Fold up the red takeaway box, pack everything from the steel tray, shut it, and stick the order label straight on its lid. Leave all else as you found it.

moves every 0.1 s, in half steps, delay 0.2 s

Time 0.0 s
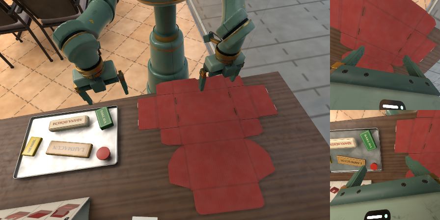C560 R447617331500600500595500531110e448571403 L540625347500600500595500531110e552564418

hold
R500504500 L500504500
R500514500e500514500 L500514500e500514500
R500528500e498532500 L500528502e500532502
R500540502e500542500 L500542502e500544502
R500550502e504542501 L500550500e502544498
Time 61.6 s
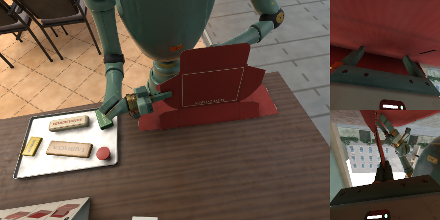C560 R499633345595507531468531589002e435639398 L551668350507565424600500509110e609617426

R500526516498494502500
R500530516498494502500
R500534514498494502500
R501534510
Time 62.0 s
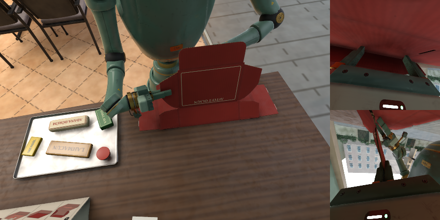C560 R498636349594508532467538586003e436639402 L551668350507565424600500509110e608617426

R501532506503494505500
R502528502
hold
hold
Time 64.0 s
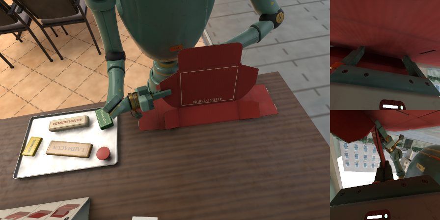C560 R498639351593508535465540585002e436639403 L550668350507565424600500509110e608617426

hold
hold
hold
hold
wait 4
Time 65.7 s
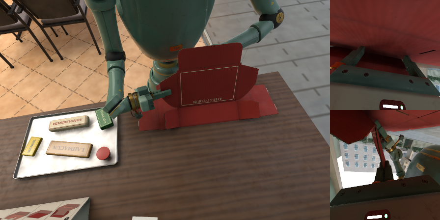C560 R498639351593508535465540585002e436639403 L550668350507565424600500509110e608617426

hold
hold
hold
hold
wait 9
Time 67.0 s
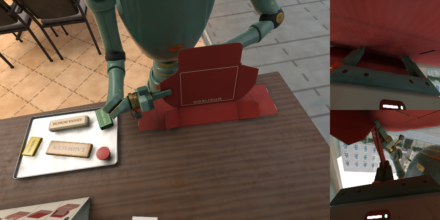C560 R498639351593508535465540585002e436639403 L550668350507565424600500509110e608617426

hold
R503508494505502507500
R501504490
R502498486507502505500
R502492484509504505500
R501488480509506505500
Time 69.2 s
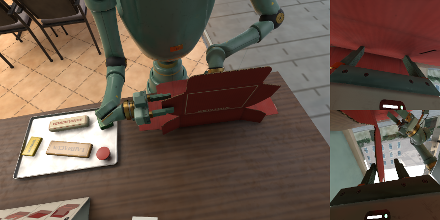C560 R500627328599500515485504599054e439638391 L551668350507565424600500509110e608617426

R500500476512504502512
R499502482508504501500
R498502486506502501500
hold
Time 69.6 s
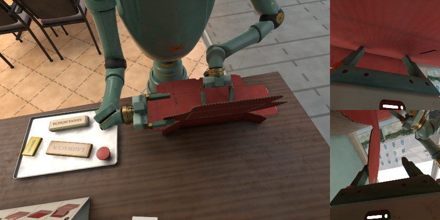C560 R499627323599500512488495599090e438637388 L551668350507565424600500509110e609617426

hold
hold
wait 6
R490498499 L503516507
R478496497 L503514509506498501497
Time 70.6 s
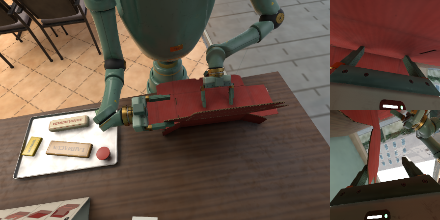C560 R499627322599500512488494599090e438637387 L551668350507565424600500509110e608617426

R460494494 L501508508508498501500
R451492493502500500500 L499502510510500501496
R454492495504502501500e472496500 L501496510508500501500
R467494501508502501500 L502488510506498501497
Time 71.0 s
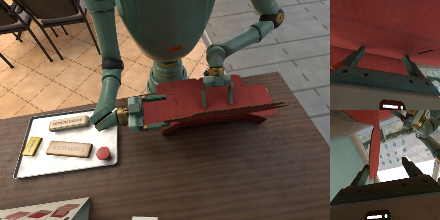C560 R494626322599500512488493599090e434637387 L551668351507566425600500510107e609617427

R483498508514504504500 L502486512506498503500
R492500511521506507503 L502488512506498503496
R496500512525506508500 L502490512506498503500
R496500514525506510496 L502494512506498503495
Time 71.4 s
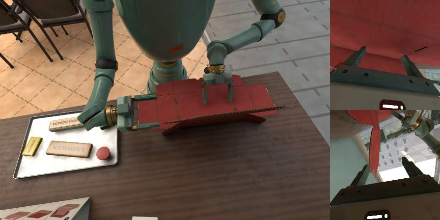C560 R487625322600502509491485598090e428636389 L551666354507570429599501511098e610616427

R496500514523506509500 L502494514506500503500
R496502512523506507500 L502494514505500505495
R498502512525506508505 L502496516503500505500
R498502512525506508500e488500514 L502498516503500505495
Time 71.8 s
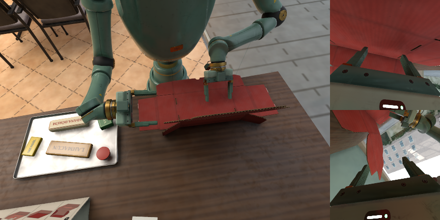C560 R486625324600508505498467594093e423636393 L551664357506573432599503511087e612615429

R496502512523506507500 L504498517505500505500
R496500512523506507500 L506496517505502505494
R496502512525506510500 L506494517503502505500
R498502512525506510500 L505496519503500505495
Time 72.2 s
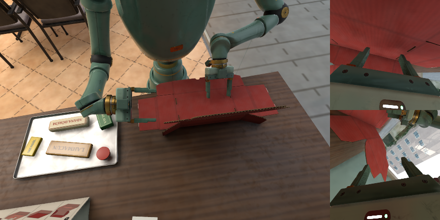C560 R485626327599513502505450586088e420636395 L552664360503576435599506512076e614613431

R498502512523506507500 L505496519505500505500e513484508
R498502512523506507500e487496508 L503498519505500505495
R496502512525506510500 L505498519503500505500
R498502512525506510500 L503498519503500505495
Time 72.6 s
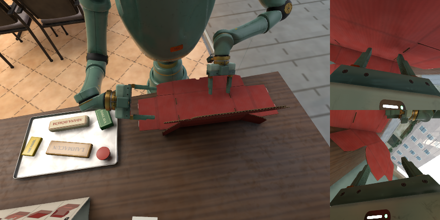C560 R485626329598520500512436575088e416635397 L553663364500578437599509511066e617610433

R498502512525506508500 L503496519503502505500
R496502512523506507503 L503496519505502507494
R496502512523506507500e484494502 L505496519505500507500
R499502510525506508500 L505496519503500505495
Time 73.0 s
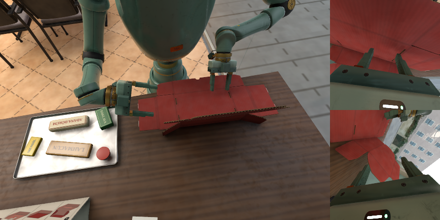C560 R484627332596526500521424561088e411633398 L554662368496579439599513511055e619608436

R501504510525506510495 L503498521503500505500
R499504510523506509500 L501500520505500505495
R499504508523506507500 L503500519505500505500
R499504508525506508500e485490492 L503498519503502505495
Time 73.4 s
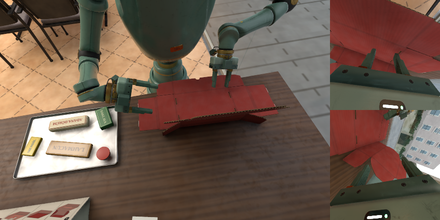C560 R484627334594533501529416545086e407631397 L555662372493581442598517511045e621605439

R499504506525506510500 L503498519503502505500
R499504506523506509500 L503498519505500505495
R501504506523506507500 L503498519505500505500
R501502504525506508500 L503498519503500505494
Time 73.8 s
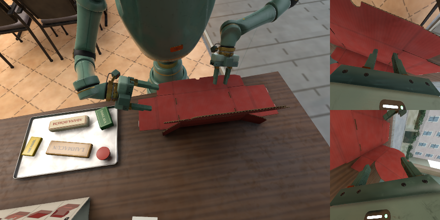C560 R484629335592539503537411528086e403629395 L556661376490582444597520511035e623602442

R501502504525506508500 L503500519503500505500
R499504504523506509503e490490486 L503500519505500505500
R501506504523506509500 L503500519505502505500
R504504503521506511495 L503500519504502503495
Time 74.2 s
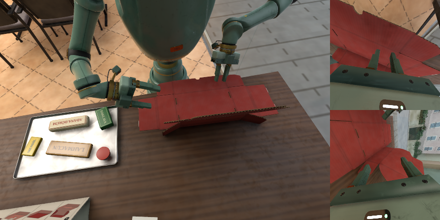C560 R484629336590544507543410509087e400626392 L556661380487584447597523512030e625599445

R506506501510502518500 L501502518502500502500
R510508501499498522500 L501502518502500502497
R518510505496498526500 L503502519503502505500
R523512509496498526500 L501502518
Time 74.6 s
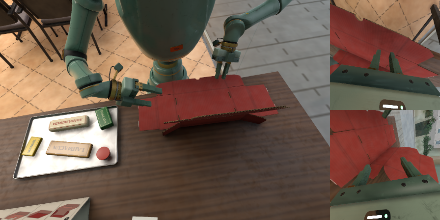C560 R485631337584553509553415498084e398623386 L557662384484585449596525512022e626597448

R527514510494496525500 L501502518502500502500
R531516511494496525503e526500459 L503504519504500503495
R533518511494498527500 L503504519
R535520511494498527494 L501504518504502503497
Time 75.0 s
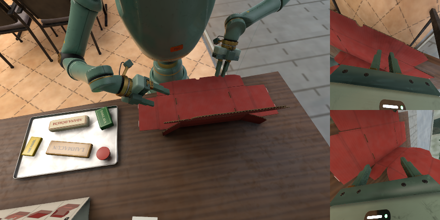C560 R490634339572569509569427503085e401622377 L557662388482585451596527512016e627594450

R537522512496498526500 L501504518503502505500
R537524512496498526495 L502506516
R535524511494498525500 L502506516502500502500
R535524511494498525500 L501506518504500503496
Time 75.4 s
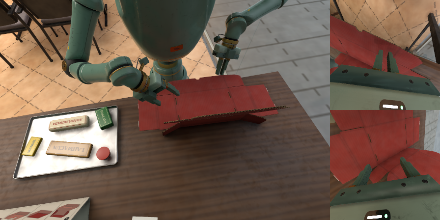C560 R498639341557582507582443506081e410621368 L558663392479586453595529511014e628592453

R533526509496498526500e557502468 L499506518504502503500
R531530509496498526500 L500508516502502502500
R531532509496498528500 L502508516502500502500
R531532507496500528500 L501506518503500505497
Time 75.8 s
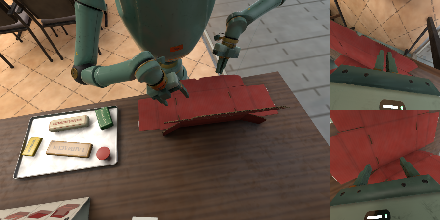C560 R506645343540592504591460509081e422622361 L558665396478586455595530511009e628591455

R534534505498500526500 L501506520
R534538503498500526500 L501508518504502503495
R530536502496500524500 L502508516
R526532500497500520500 L502506512502500502500
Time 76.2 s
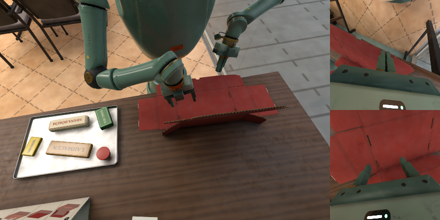C560 R512651344523597502597477510081e432621357 L558666399476587456594532512002e628589456

R520524501498500514500 L501504510502500502500
R514518502499500510500 L499504508
hold
R502502500 L500500502
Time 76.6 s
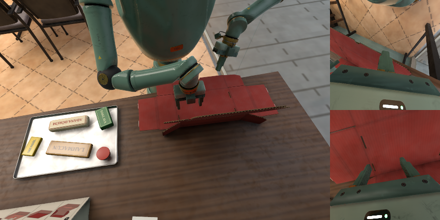C560 R518659345506600500599494511081e445620355 L558668402474587458594533512000e629588458

hold
hold
hold
hold
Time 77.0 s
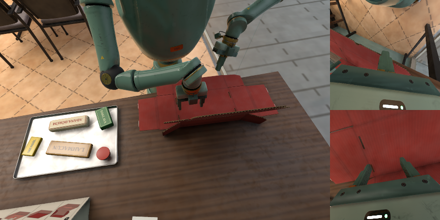C560 R519660345505600500599495511081e446620355 L558668403474587458593534512000e629588458

hold
R498498502
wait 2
R500500500
Re503506505
hold
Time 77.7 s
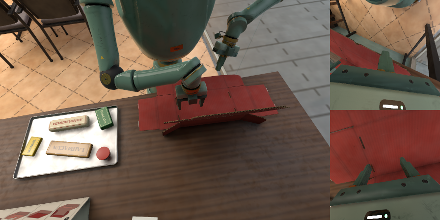C560 R518660345505600500599495511081e446620355 L558668403474587458593534512000e629588458

hold
R500504500 L498504498
R500510500500500502500 L497508493
R502514500 L493514491e498512486
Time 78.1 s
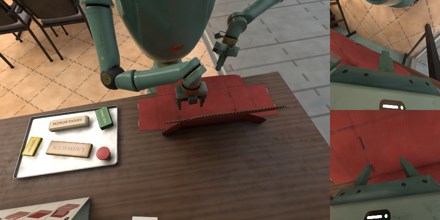C560 R519660345505600500599495511081e446621356 L558668402474587458594533512000e629589458

R502518500499500504500 L492518489
R502522500 L492520487498502500500
R502522500499500504500 L492520487
R502522498 L492520487
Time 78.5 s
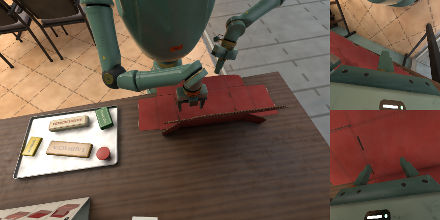C560 R519664345503600500599497511081e447621357 L557672400474587458594534511000e628592455

R504520499500500502500 L492520487
R502516498500500502500 L492516489498500502500
R502512500500500502500 L497512491
L499506496
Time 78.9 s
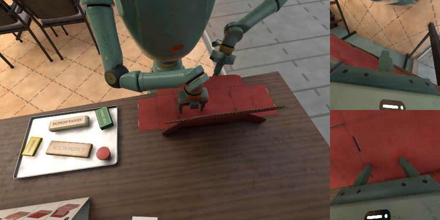C560 R520669344501600500599499511081e449622358 L555677397473586457593534510000e626597452

hold
hold
R500500500
R500506500
R500510500
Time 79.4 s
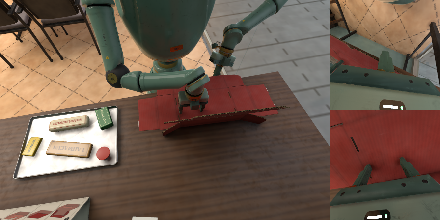C560 R520669344500600500599500511081e449622358 L555677396473586457593534510000e625597452

R500512500
R500516500
hold
hold
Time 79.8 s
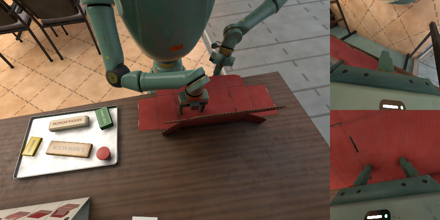C560 R520670344500600500599500511081e450622359 L555677396473586457593534510000e625597452

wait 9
L501500494
L501498490
L501496490
L501494490500500498500
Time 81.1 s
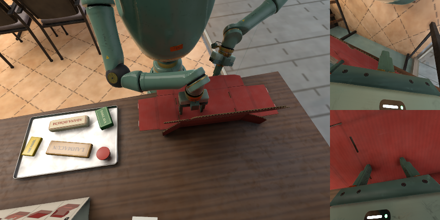C560 R520670344500600500599500511081e450622359 L555677396473586457593534510000e625597452

L501484490501500496500
L501474490499500496500
R498516502 L499468490499500496500
L499468490
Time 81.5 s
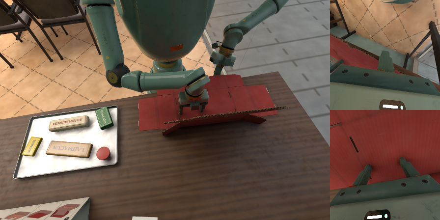C560 R520670344500600500599500510081e450622359 L555675395475587457594532510000e626596451

L500470488498500498500
L502472486499500496500
L503472482499500496500
L501474478499500496500
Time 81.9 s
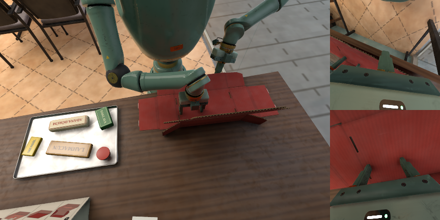C560 R520670344500600499599500510081e450622359 L555669394477587457595530510000e627595451

L502476476
L500476476499500496500
L500478474
R497518504 L500478470499500496500
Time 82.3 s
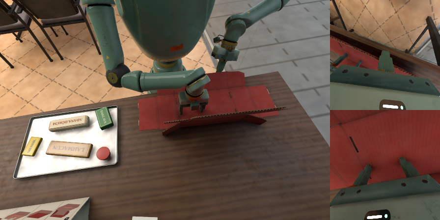C560 R520670344500600499599500510081e450622359 L556664391479588457595528510000e627594449

L502480470
L502482472499500496500
L502486474
L502488476501500496500
